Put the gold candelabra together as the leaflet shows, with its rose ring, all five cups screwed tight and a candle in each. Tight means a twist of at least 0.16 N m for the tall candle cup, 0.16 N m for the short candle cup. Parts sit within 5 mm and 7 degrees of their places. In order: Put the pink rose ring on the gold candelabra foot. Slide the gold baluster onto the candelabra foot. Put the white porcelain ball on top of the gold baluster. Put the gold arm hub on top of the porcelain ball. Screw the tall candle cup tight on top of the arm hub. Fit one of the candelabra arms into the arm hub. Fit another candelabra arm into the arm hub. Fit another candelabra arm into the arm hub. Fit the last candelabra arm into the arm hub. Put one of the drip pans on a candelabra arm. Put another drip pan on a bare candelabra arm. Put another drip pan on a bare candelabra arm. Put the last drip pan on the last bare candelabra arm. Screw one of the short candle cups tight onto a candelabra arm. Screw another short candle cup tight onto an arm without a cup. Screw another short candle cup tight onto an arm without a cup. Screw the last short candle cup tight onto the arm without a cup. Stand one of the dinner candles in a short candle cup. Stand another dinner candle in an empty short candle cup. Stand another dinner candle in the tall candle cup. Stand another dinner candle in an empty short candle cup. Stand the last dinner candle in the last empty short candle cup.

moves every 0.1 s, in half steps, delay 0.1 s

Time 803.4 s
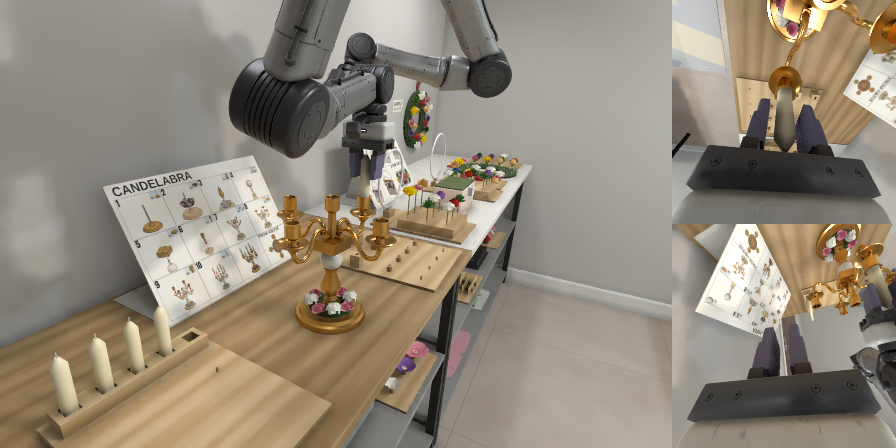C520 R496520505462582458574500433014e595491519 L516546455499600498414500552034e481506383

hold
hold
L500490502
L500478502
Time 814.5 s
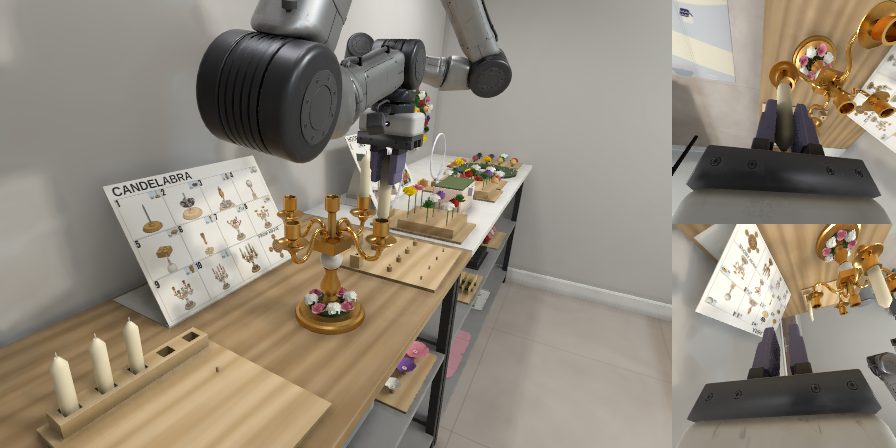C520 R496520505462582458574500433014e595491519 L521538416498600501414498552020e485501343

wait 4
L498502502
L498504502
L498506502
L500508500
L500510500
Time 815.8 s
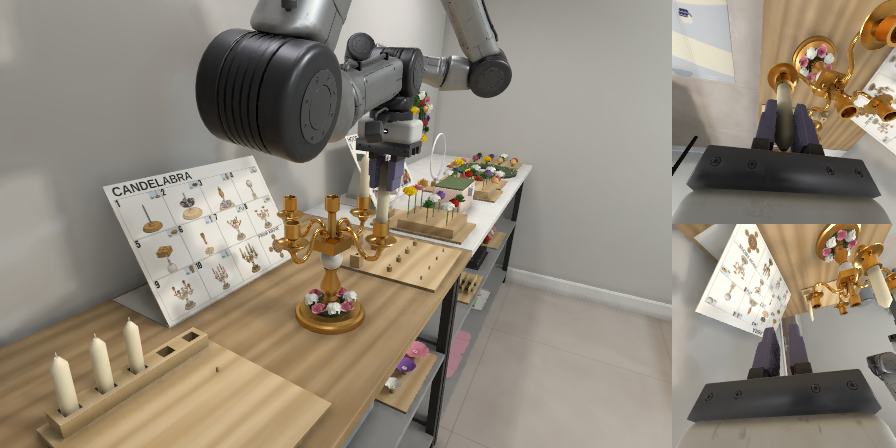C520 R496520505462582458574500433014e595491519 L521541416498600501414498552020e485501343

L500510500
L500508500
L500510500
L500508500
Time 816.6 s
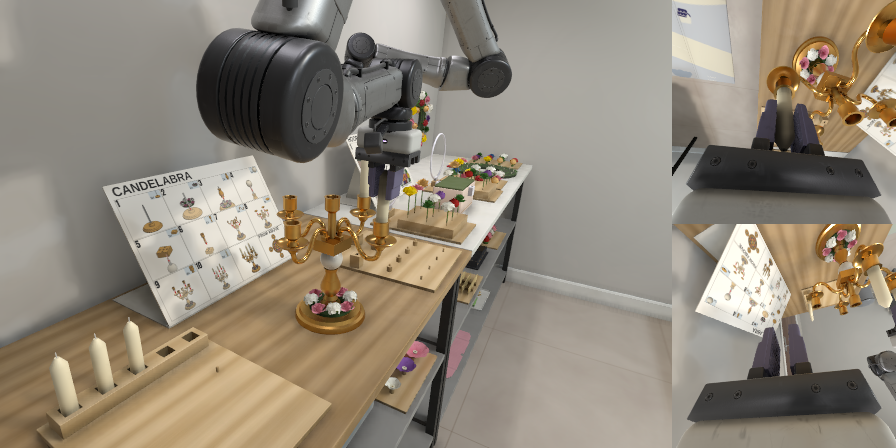C520 R496520505462582458574500433014e595491519 L521545416498600501414498552020e485501342

L500508500
L500508500
L500498500
hold
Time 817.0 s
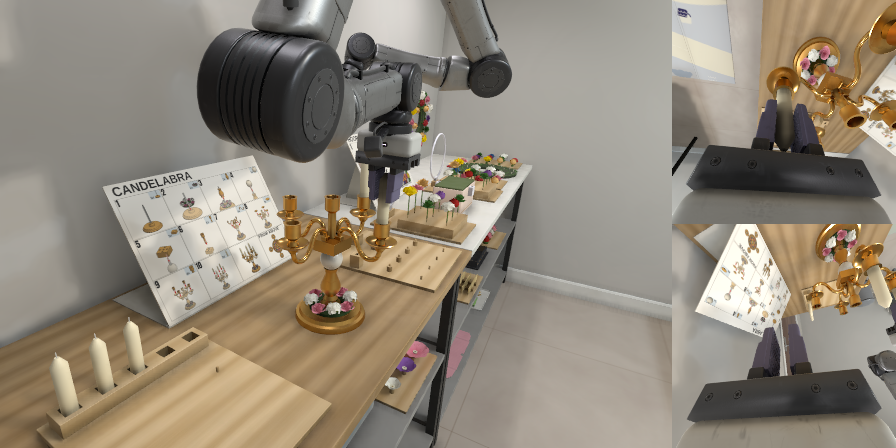C520 R496520505462582458574500433014e595491519 L521546416498600501414498552020e485501342

hold
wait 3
L500500500500500500515
L500502500500500500514
hold
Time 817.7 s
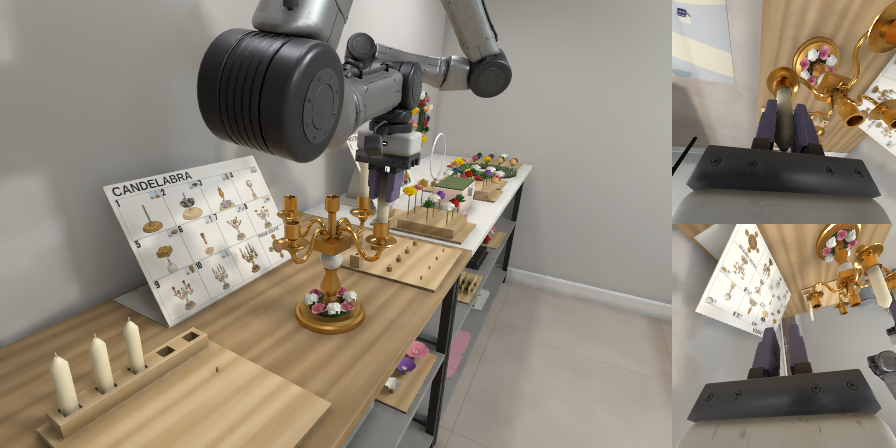C520 R496520505462582458574500433014e595491519 L521545416498600501414498552020e485501342

hold
hold
hold
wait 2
L500492500
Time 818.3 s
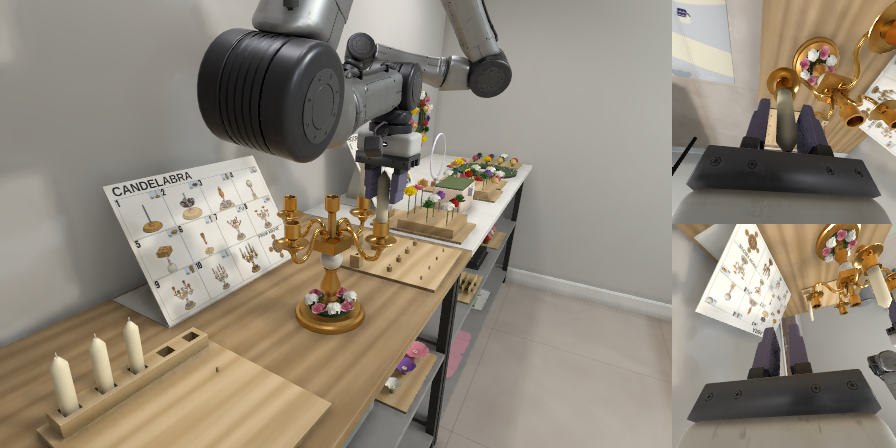C520 R496520505462582458574500433014e595491519 L521546416498600501414498552034e485501342

L500482500
L500466500
L502452500
L500438500
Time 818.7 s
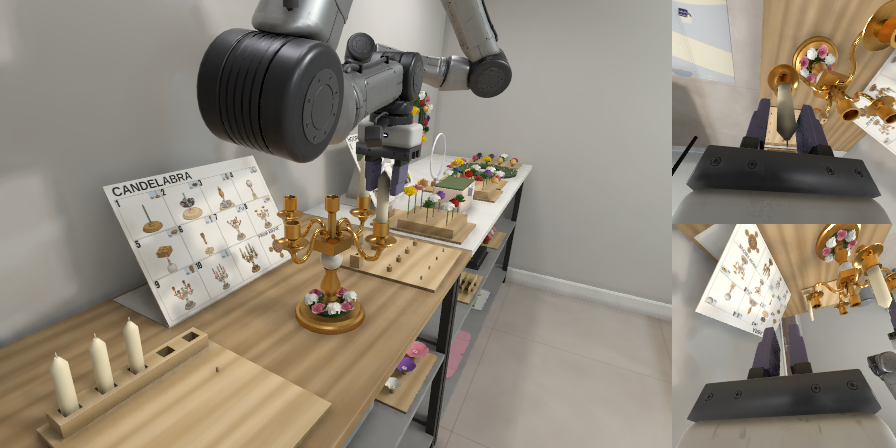C520 R496520505462582458574500433014e595491519 L521539416498600502414497552034e485501343

L494436497
L471452492
L447474486498500500500
L432490482
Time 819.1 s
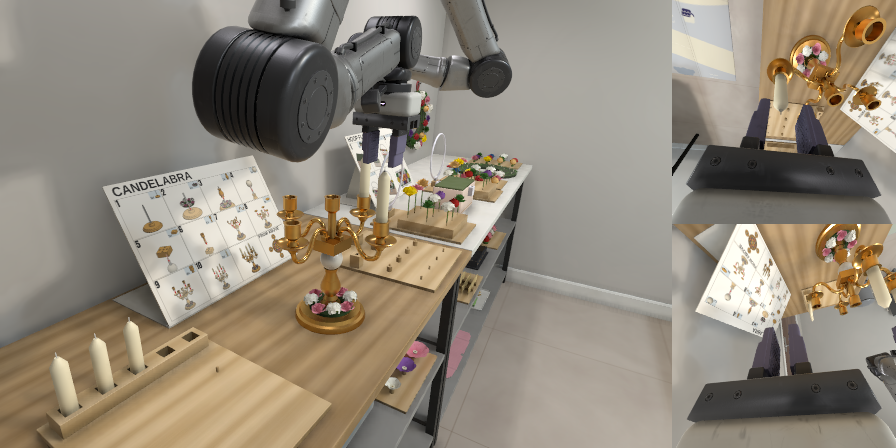C520 R496520505462582458574500433014e595491519 L516529414498600501414498552034e482499342

L430498480
L430502480
L428504479498500498500
L428504481
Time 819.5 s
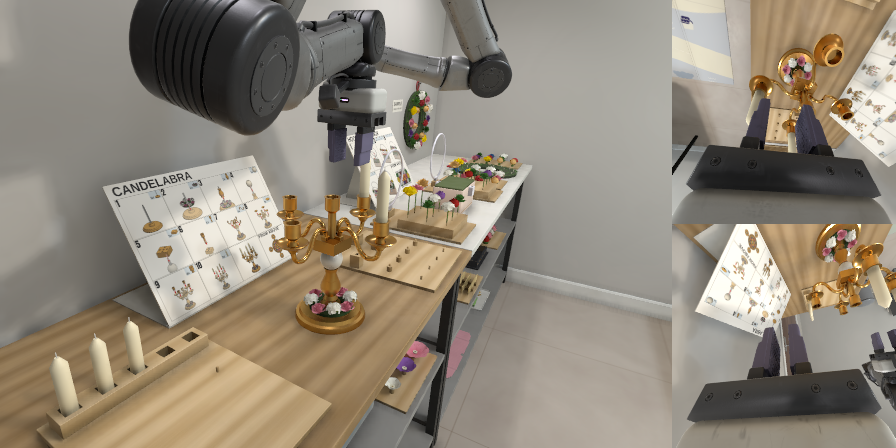C520 R496520505462582458574500433014e595491519 L501529410499600500414499552034e474491334

L428504479
L430506480
L430512480e472456468
L431518478
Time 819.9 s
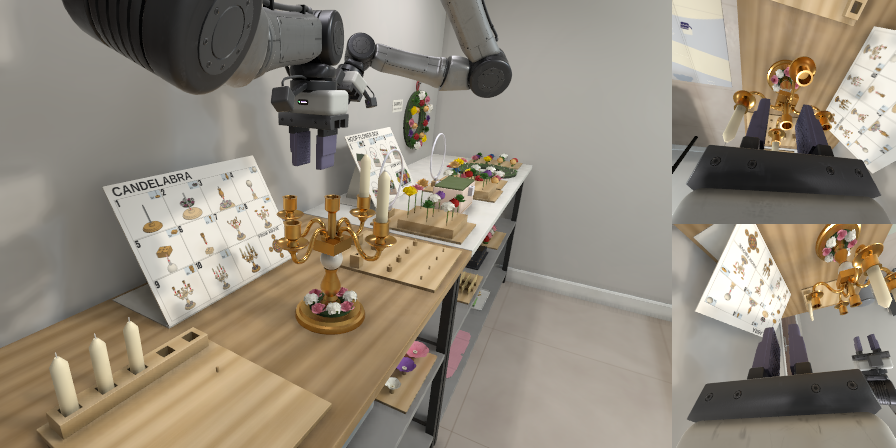C520 R496520505462582458574500433014e595491519 L487531406500600500414500552034e468482327

L431520476
L433520476
L432518478
L433520476
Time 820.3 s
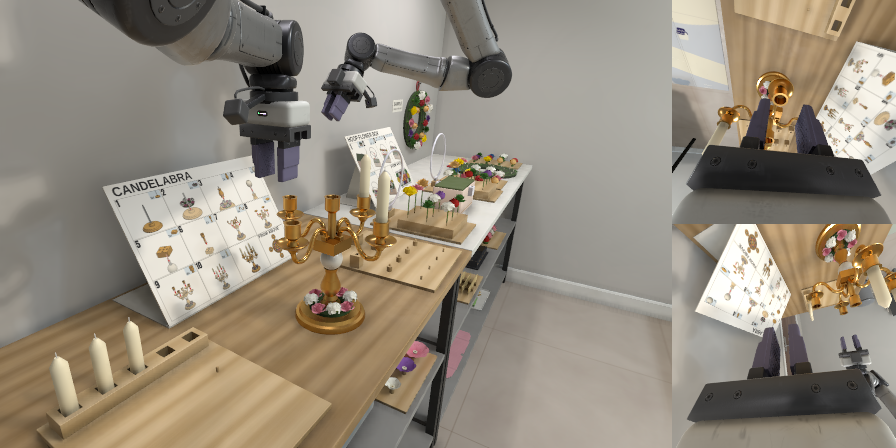C520 R496520505462582458574500433014e595491519 L473535402500600500414500552034e465475321

L433520474
L433522474
L433520476500500500500
L435520476
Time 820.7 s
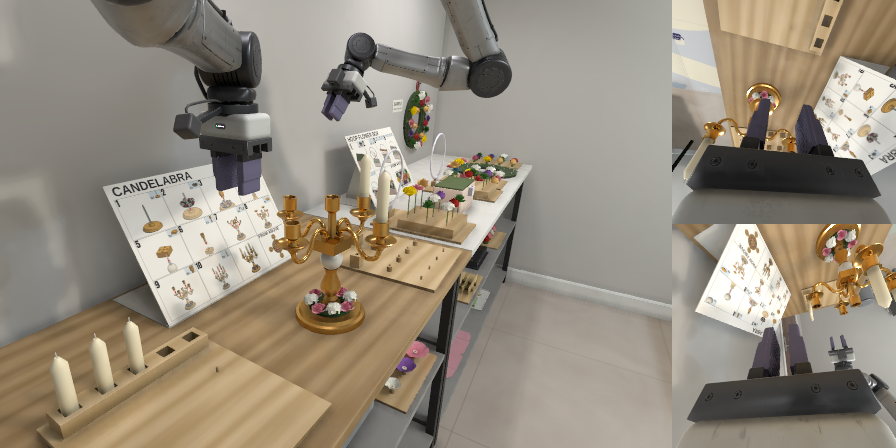C520 R496520505462582458574500433014e595491519 L459539396500600500414500552034e463470318

L433520476
L433520476
L433522474
L437526475
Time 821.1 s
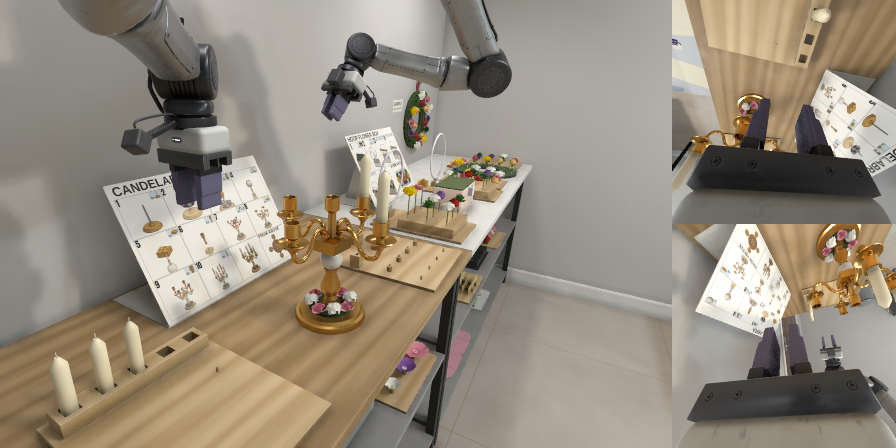C520 R496520505462582458574500433014e595491519 L445544391500600500414500552034e462467317

L439534475
L447544474
L455550473
L459554474
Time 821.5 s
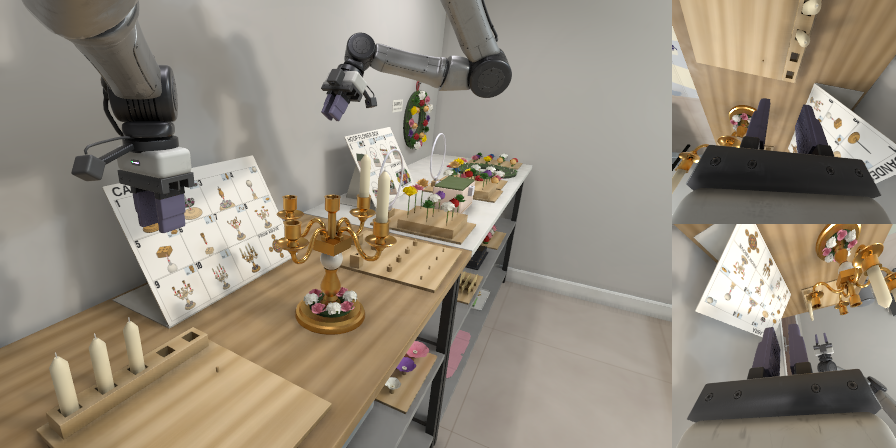C520 R496520505462582458574500433014e595491519 L434552386500600500414500552034e461467319

L461554474
L461556474
L461558474
L468562481
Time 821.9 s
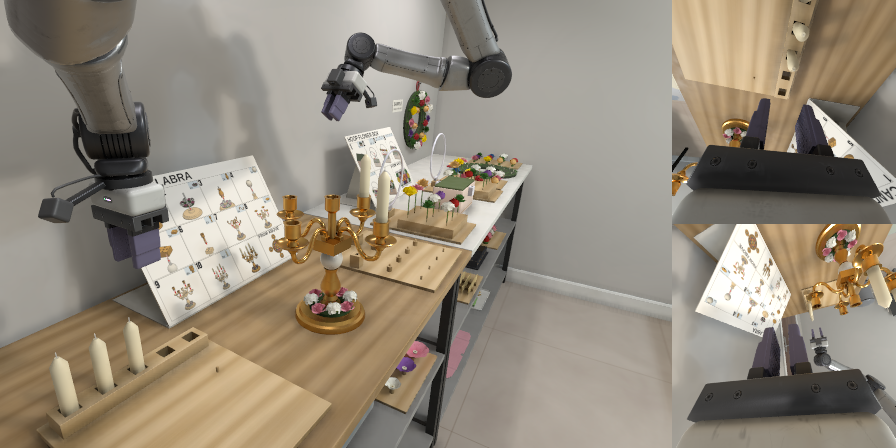C520 R496520505462582458574500433014e595491519 L426564381500600500414500552034e460471322

L478566487
L489564492e495526532
L495556495
L494538497
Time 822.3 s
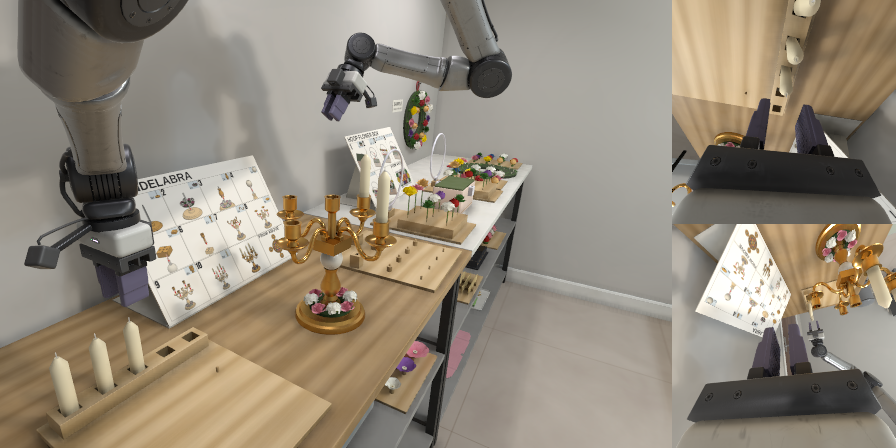C520 R496520505462582458574500433014e595491519 L423577379500600500414500552034e459476329

L498524500
L498512500
hold
hold
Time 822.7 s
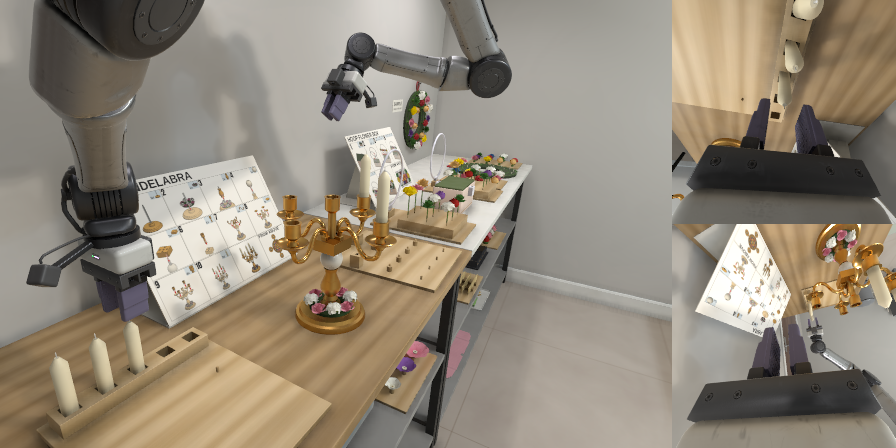C520 R496520505462582458574500433014e595491519 L423580378500600500414500552034e459478331

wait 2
L500504500
L500508500
L502518502
L502526502
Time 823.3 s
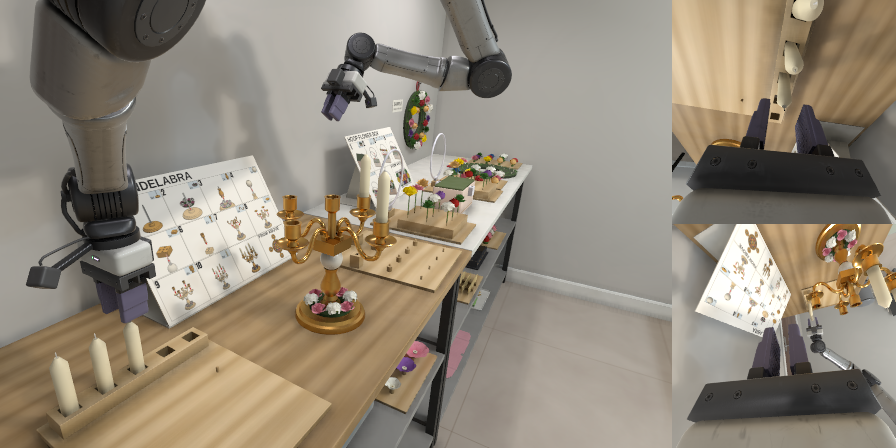C520 R496520505462582458574500433014e595491519 L422581378500600500414500552034e459479332

L502536502
L500540502
L500542502
L500540502
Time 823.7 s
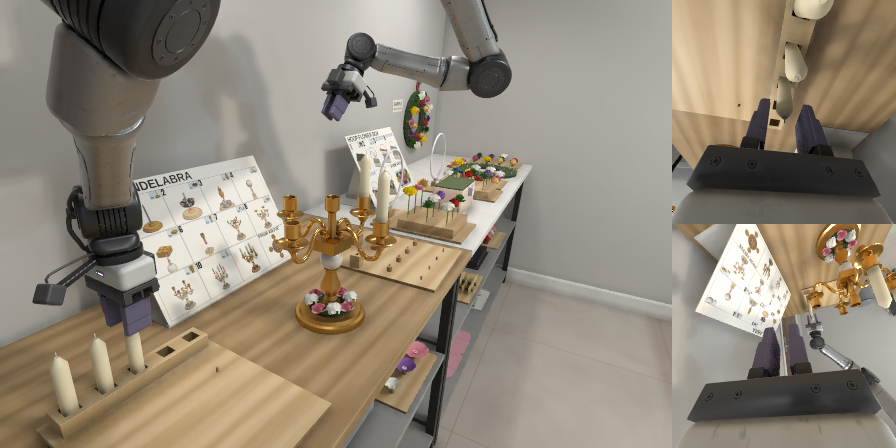C520 R496520505462582458574500433014e595491519 L423589379500600500414500552034e460484337

L500536500
L500532500
L500522500
L500514500
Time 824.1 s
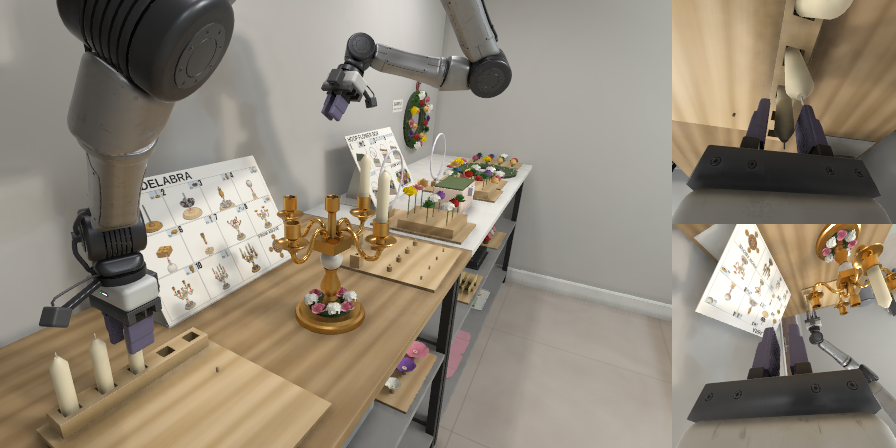C520 R496520505462582458574500433014e595491519 L423596379500600500414500552034e461487342

hold
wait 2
L498500500500500500496
hold
hold
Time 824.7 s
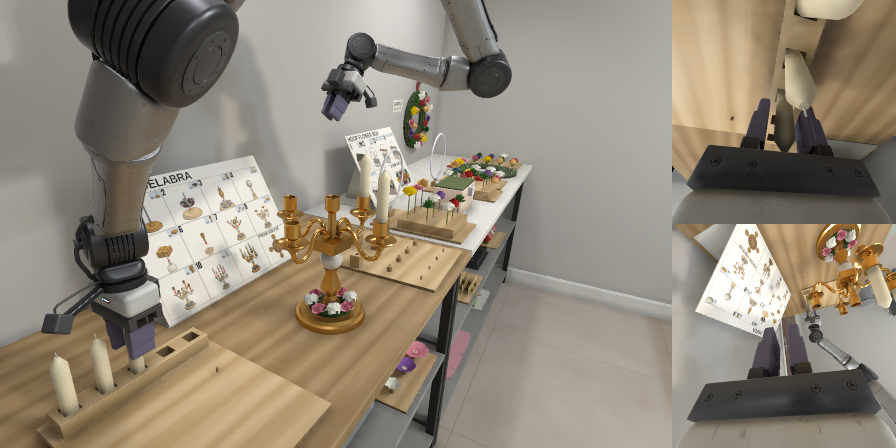C520 R496520505462582458574500433014e595491519 L422597379500600500414500552034e461488343

hold
L502500500500500500496
hold
L500500500500500500496
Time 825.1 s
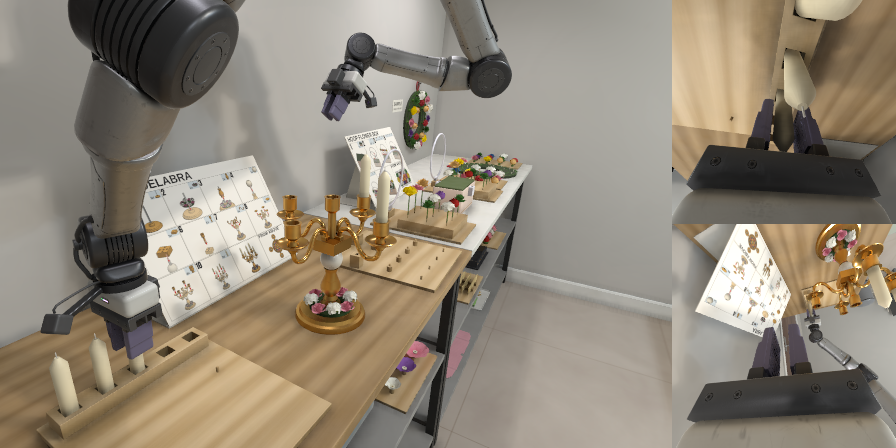C520 R496520505462582458574500433014e595491519 L423597379500600500414500552027e461488343

hold
L500500500500500500496
hold
L500500500500500500496
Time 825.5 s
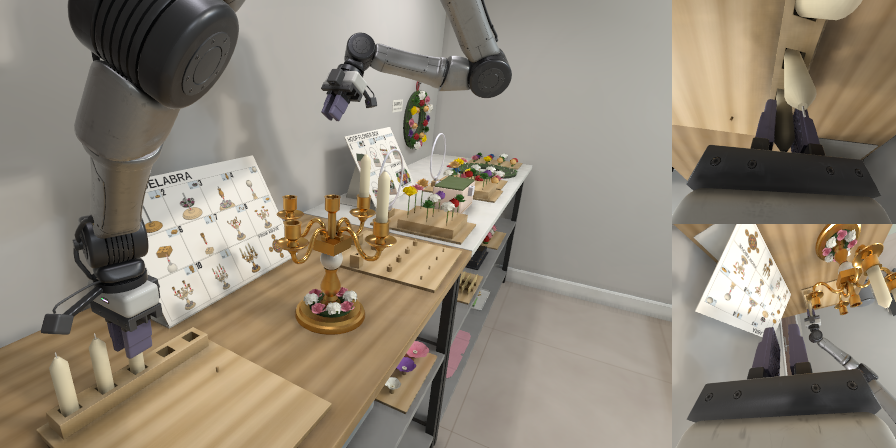C520 R496520505462582458574500433014e595491519 L423597379500600500414500552021e461488343

hold
L500500500500500500496
hold
L500500500500500500505
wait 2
L500492500
L500480500
L500462500
L500448500
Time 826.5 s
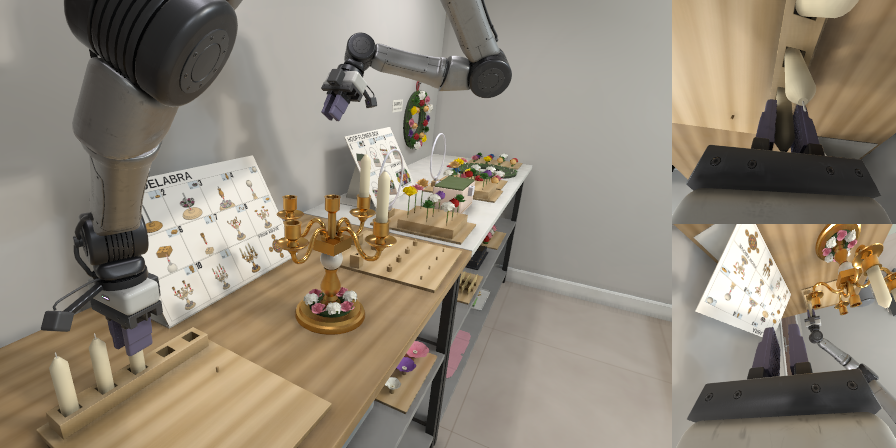C520 R496520505462582458574500433014e595491519 L423594379500600500414500552021e461486340

L498434498
L500426498
L502420502
L505420505e490456458
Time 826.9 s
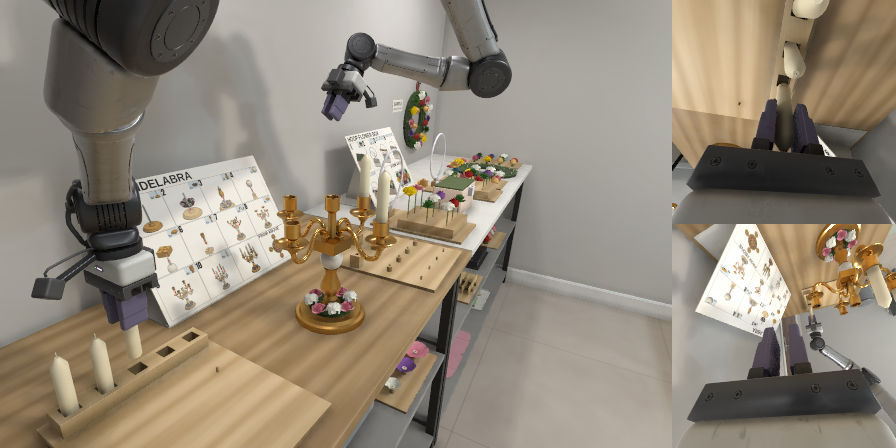C520 R496520505462582458574500433014e595491519 L423580379499600500414499552021e460478330

L512422512
L520426517
L526430526
L530434531
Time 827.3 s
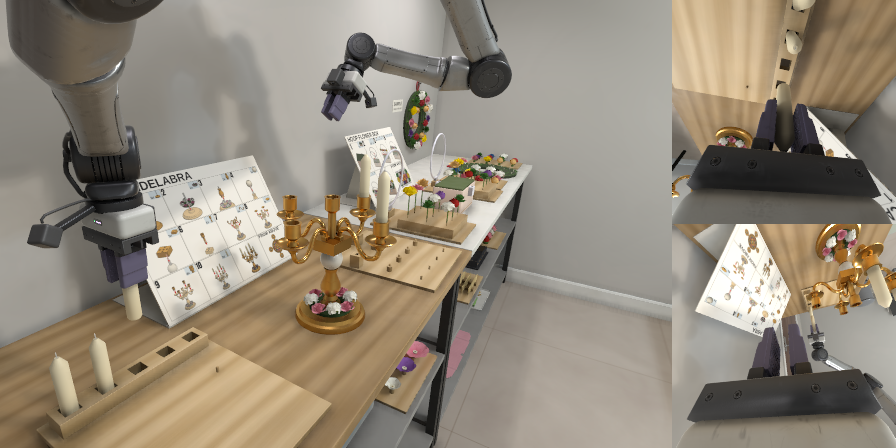C520 R496520505462582458574500433014e595491519 L426565382499600500414500552021e459471323

L533436535
L536436534
L534436533
L534436533
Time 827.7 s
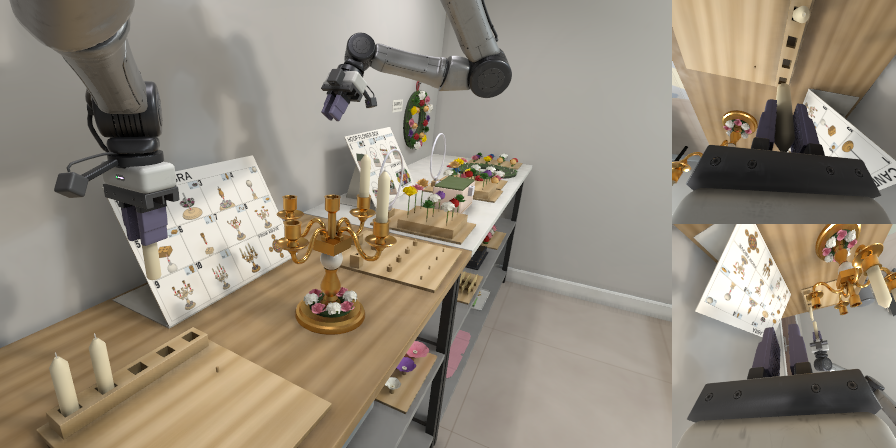C520 R496520505462582458574500433014e595491519 L432551388499600500414500552021e459467320

L535440535
L539442538
L545450541
L552458544
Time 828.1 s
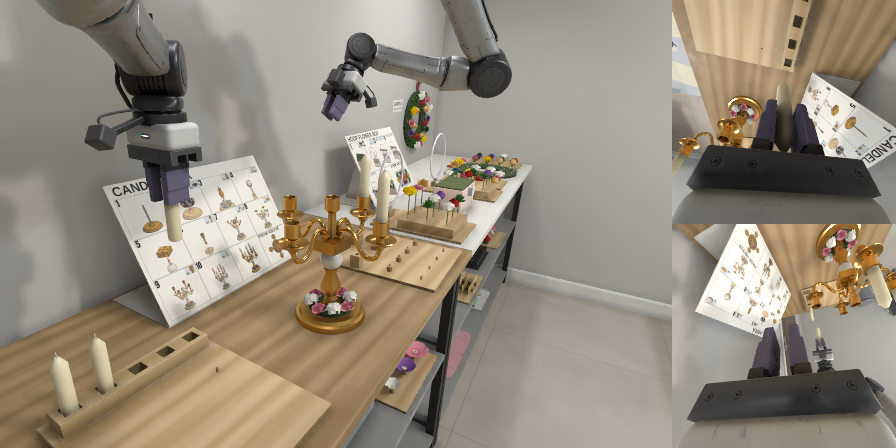C520 R496520505462582458574500433014e595491519 L440539396499600500414499552021e458466321

L560472545
L564480546
L564484544e491524533
L564484546
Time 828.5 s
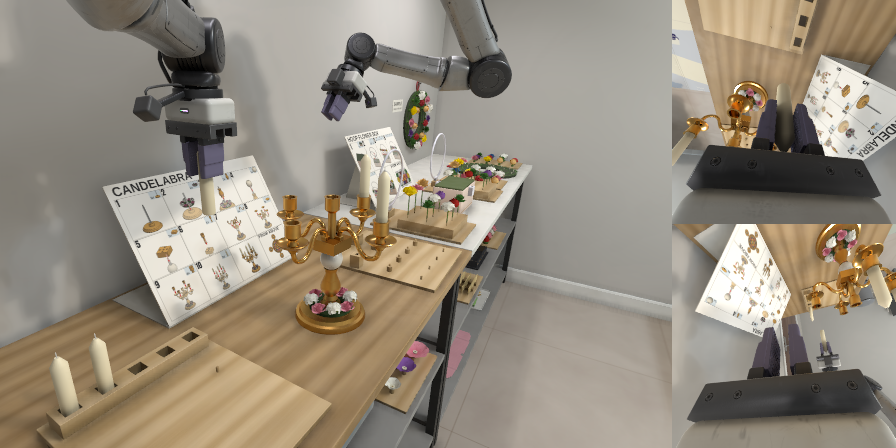C520 R496520505462582458574500433014e595491519 L452533405499600500414500552021e456471326

L564484546
L566484546
L566484546
L566484546
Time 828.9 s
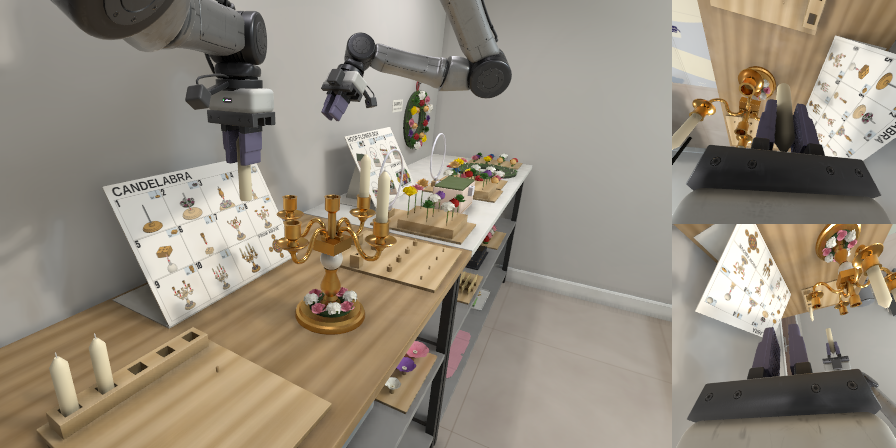C520 R496520505462582458574500433014e595491519 L465530414500600500414500552021e456478334

L566486544
L569488542
L569492540
L571496539
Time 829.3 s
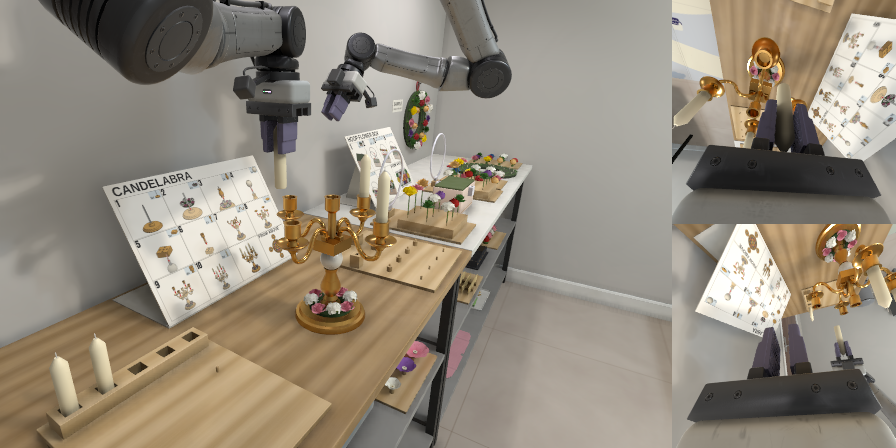C520 R496520505462582458574500433014e595491519 L479527423500600500414500552020e457486346

L571500537
L572506535
L560516529
L545528523
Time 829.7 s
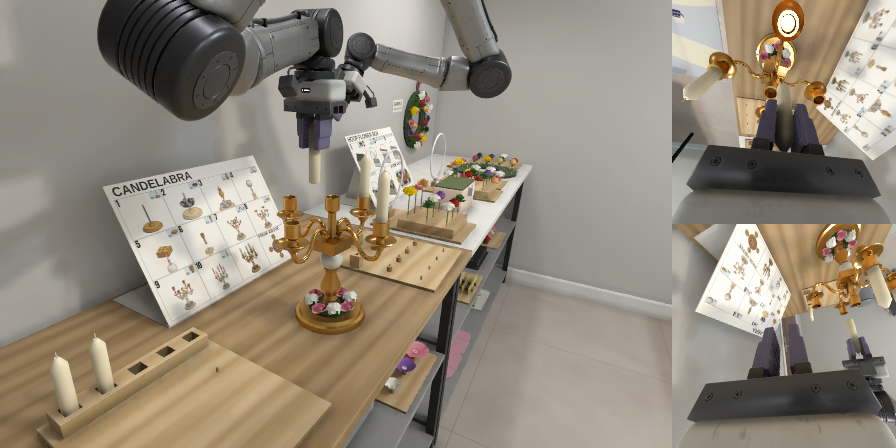C520 R496520505462582458574500433014e595491519 L493527430500600500414500552020e463494357

L525528512
L513522506
L504512501
hold
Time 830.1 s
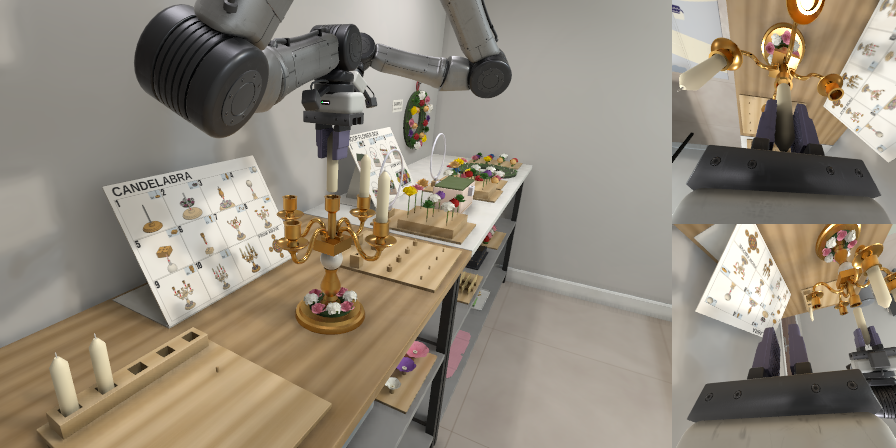C520 R496520505462582458574500433014e595491519 L498532433500600500414500552020e466497359

hold
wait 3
L500500502
L500502502
L500506502
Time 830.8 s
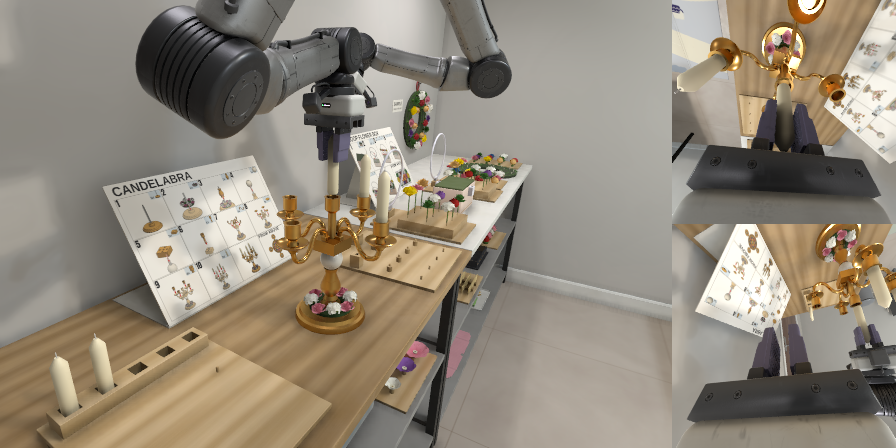C520 R496520505462582458574500433014e595491519 L498533433500600500414500552020e465497359

L500508500
L500510500
L500510500
L500510500
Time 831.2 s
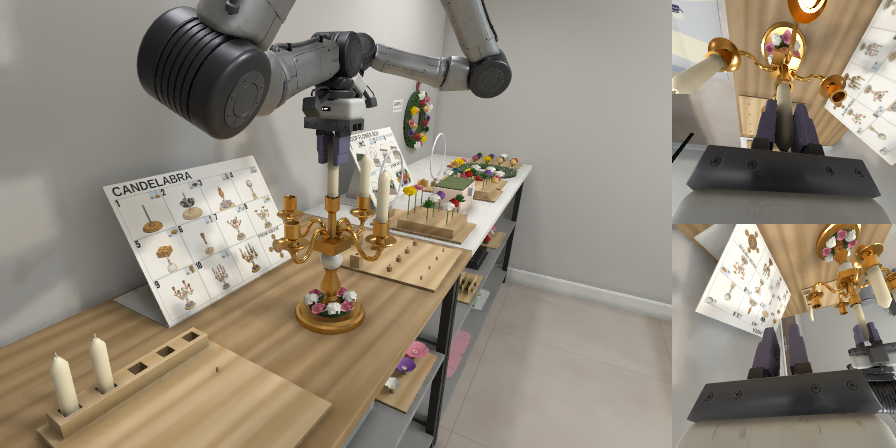C520 R496520505462582458574500433014e595491519 L498535433500600500414500552020e466497359

L500508500
L500508500
L500510500
L500510500
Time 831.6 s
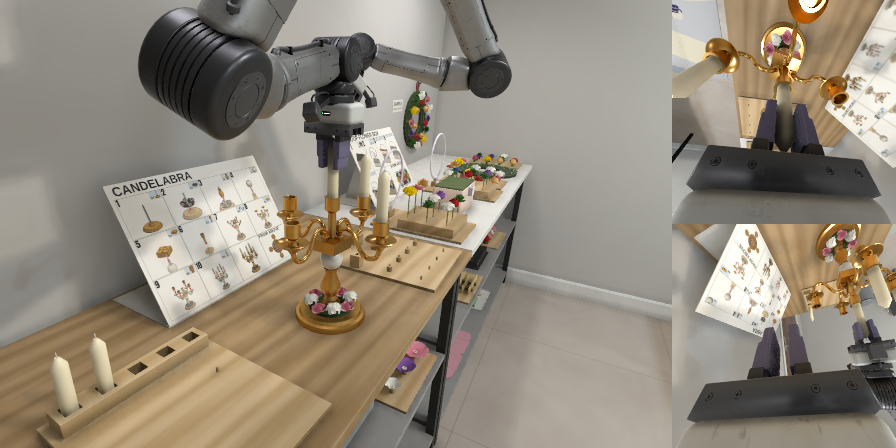C520 R496520505462582458574500433014e595491519 L498537433500600500414500552020e466497358

L500510500
L500508500
L500510500
L500510500
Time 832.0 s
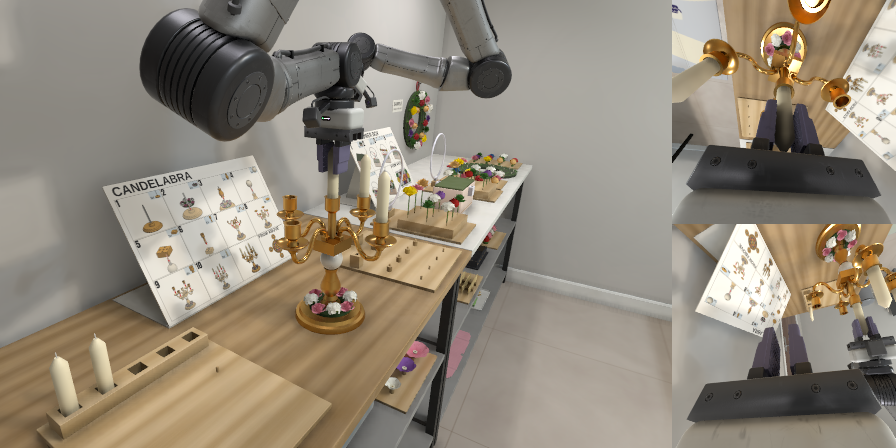C520 R496520505462582458574500433014e595491519 L498539433500600500414500552020e467497358

L500510500
L500508500
L500508500
L500500500
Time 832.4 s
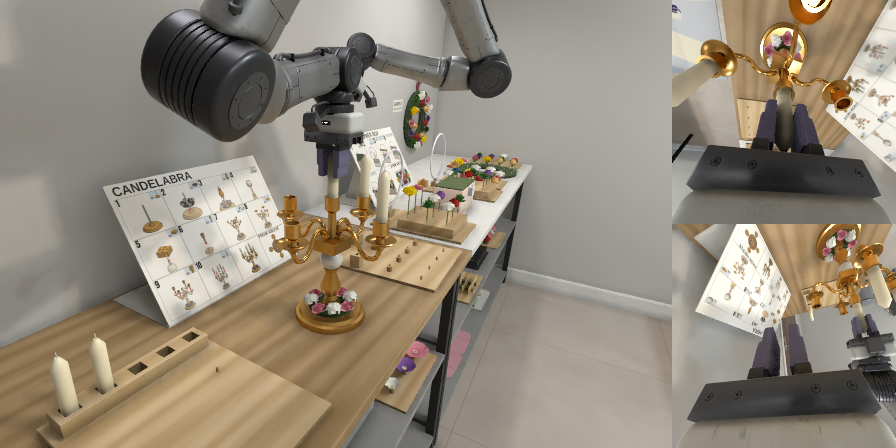C520 R496520505462582458574500433014e595491519 L498540433500600500414500552020e467497358

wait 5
L500500500500500500515
L500500500500500500514
hold
hold
hold
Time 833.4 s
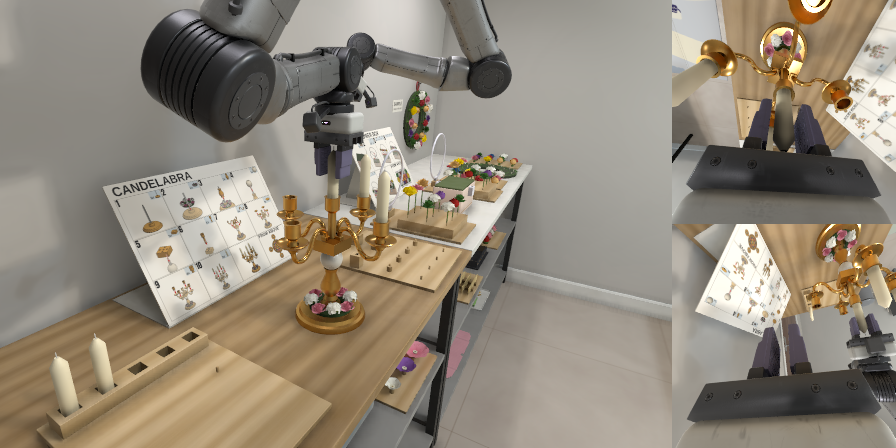C520 R496520505462582458574500433014e595491519 L498540433500600500414500552034e467498358

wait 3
L498492500
L498480500
L498462500
L497448495
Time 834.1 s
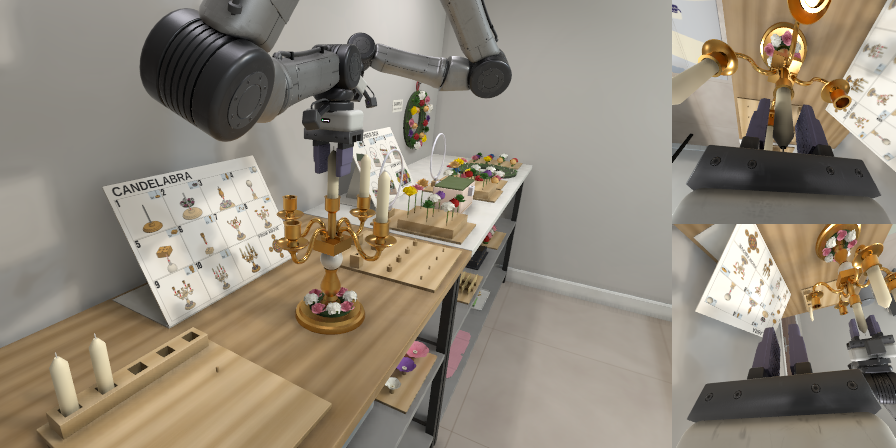C520 R496520505462582458574500433014e595491519 L498537433500600500414500552034e466497358

L485446478
L472454457
L458472441
L451488434498500500500
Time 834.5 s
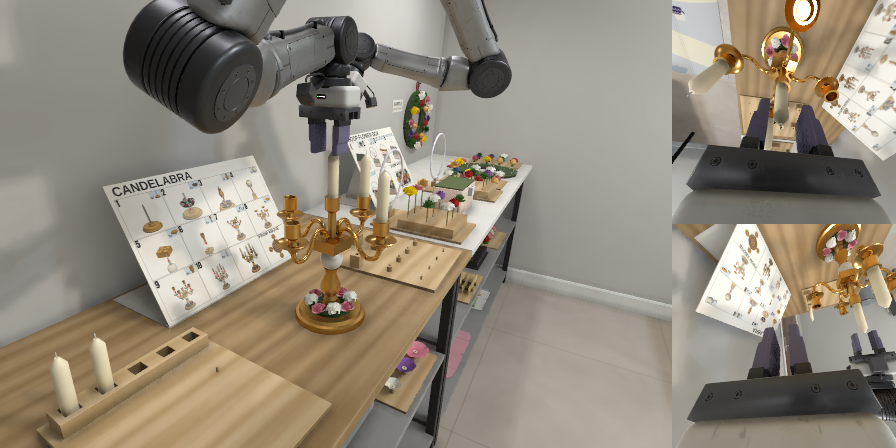C520 R496520505462582458574500433014e595491519 L494527428500600500414500552034e462492351

L445502435
L440510443
L437518448
L434522452
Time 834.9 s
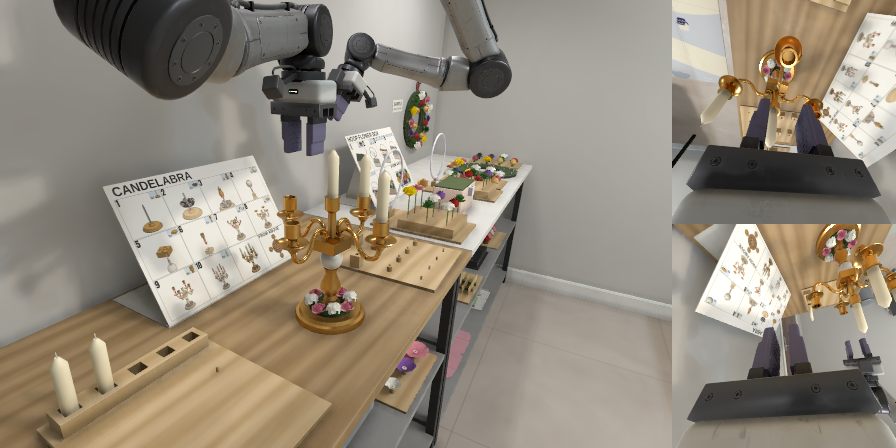C520 R496520505462582458574500433014e595491519 L483528415500600500414500552034e460482335

L434524456
L431526458
L431526458
L432524456
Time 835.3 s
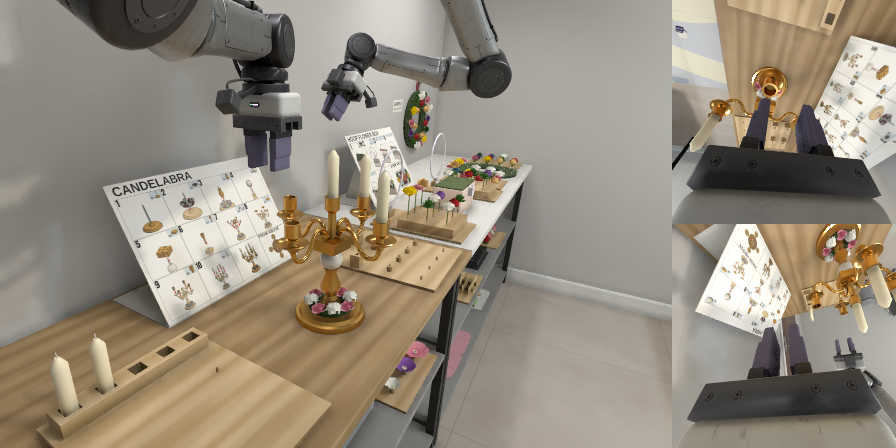C520 R496520505462582458574500433014e595491519 L469533406500600499414500552034e460474325

L434524454
L434524454
L434524454
L432524456
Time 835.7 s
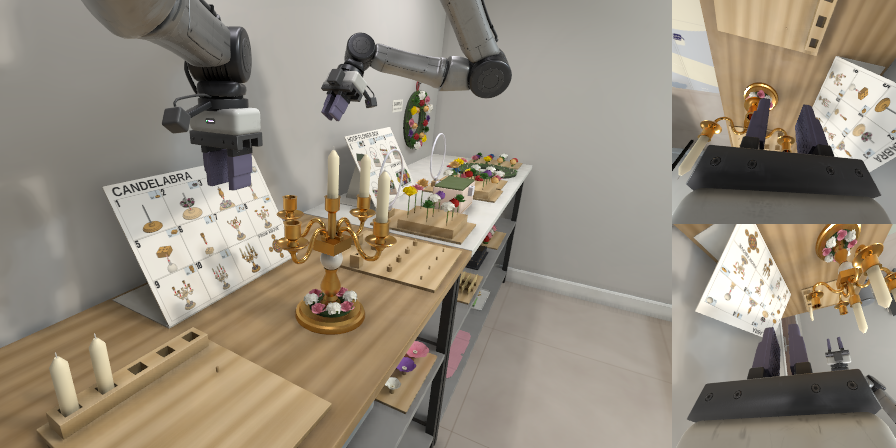C520 R496520505462582458574500433014e595491519 L455538397500600499414500552034e461467318

L432524456
L432526456
L434530456
L436536456
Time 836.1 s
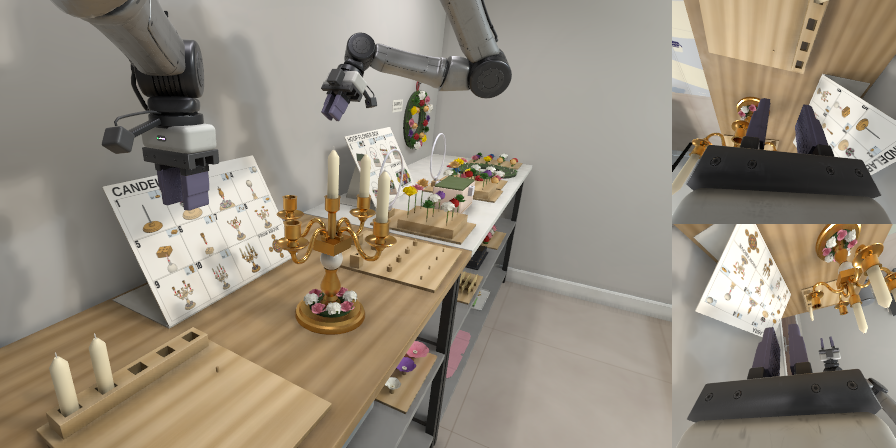C520 R496520505462582458574500433014e595491519 L442543387500600499414501552034e461463315

L440540457
L444546457
L447550460
L449554462
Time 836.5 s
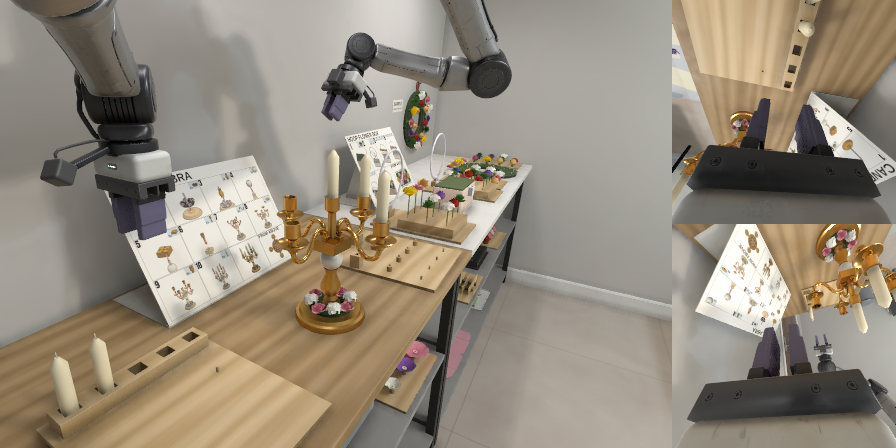C520 R496520505462582458574500433014e595491519 L429552379500600499414501552034e460464316

L451556462e489512519
L455558465
L460564468
L469572477
